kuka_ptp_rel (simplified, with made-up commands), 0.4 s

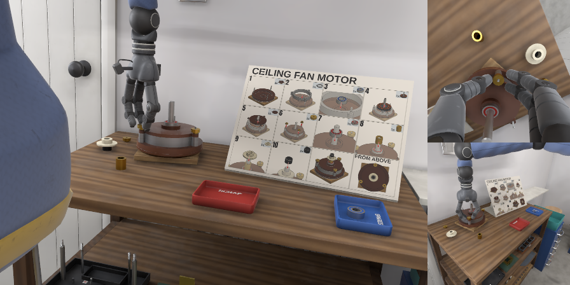R joints 100 13 -105 89 -77 9 111, 795 54 103, 0 0 -100, 58 82 0, 27, tips 0 -25 177, 15 24 178, -15 24 178. Torso joints 682. Base. Camera -189 -428 350, 93 26 -26, 29 -96 7

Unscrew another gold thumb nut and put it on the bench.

PTP_REL {A1 -2.69, A2 0.34, A3 4.11, A4 -0.69, A5 -3.79, A6 -2.89, A7 40.51}
GRIP(16.7)
SET_thumb({thumb_x 0.0, thumb_y 0.3, thumb_z -0.3})
SET_index({index_x 0.0, index_y -5.5, index_z 0.1})
SET_middle({middle_x 0.0, middle_y -6.0, middle_z 0.0})
